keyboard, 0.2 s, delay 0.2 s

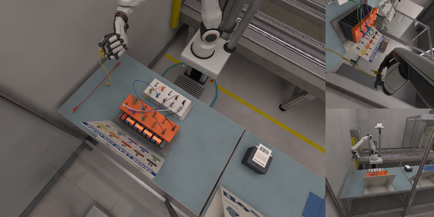R -261 772 570, -76 23 -61, 62 -2 -78, 0, tips 25 51 155, 27 78 157, 9 64 88, -15 61 79, -31 60 72. Base. Camera 1113, 5 94 35, 100 -5 0

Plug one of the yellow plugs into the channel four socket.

> d14 f27 s1 middle 0 0 1
